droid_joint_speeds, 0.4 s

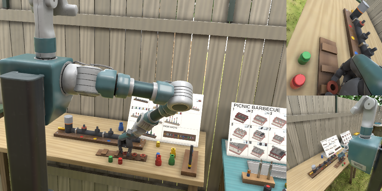R joints 69 72 -113 108 104 -22 -54, 386 -220 22, 0 0 -100, 37 93 0, 11, tips 15 29 124, 15 66 125, 7 43 68, -10 40 61, -21 40 55. Torso joints 823. Base. Camera -869 -568 745, 93 20 -30, 22 -97 5

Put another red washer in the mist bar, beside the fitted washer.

[0.06, 0.06, 0.02, 0.08, -0.06, -0.07, 0.09, 1.00, 0.000, 0.000, 0.000, 0.000, -0.002, 0.000, 0.000, 0.000, -0.008, 0.000, 0.002, -0.006, -0.002, 0.003, -0.006, 0.000, 0.000, 0.000, 0.000]
